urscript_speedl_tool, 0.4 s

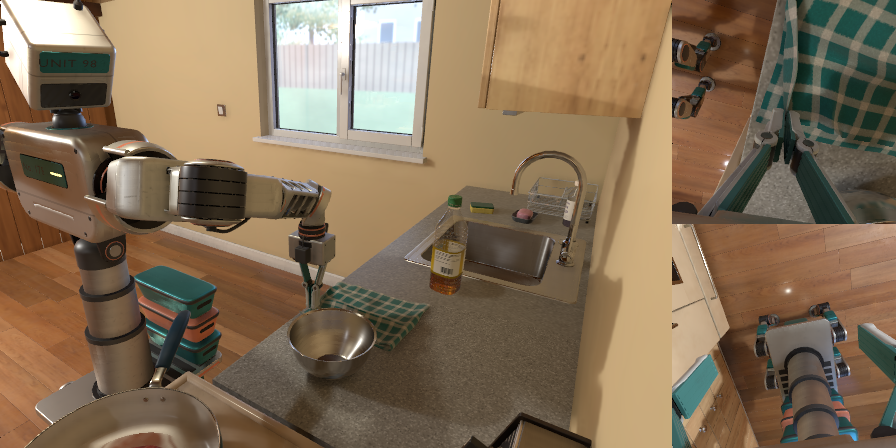R -844 356 710, 0 100 0, -84 0 54, 144. L -51 544 897, 0 100 0, 88 0 -48, 2. Camera 1499, 0 35 94, 100 -1 0

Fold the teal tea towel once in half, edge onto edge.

speedl(in_tool([0.000, 0.000, 0.000, 0.00, 0.00, 0.00]), a=5) # right
rq_move(0) # right
speedl(in_tool([-0.028, -0.025, -0.003, 0.00, -0.02, 0.11]), a=5) # left
rq_move(255) # left
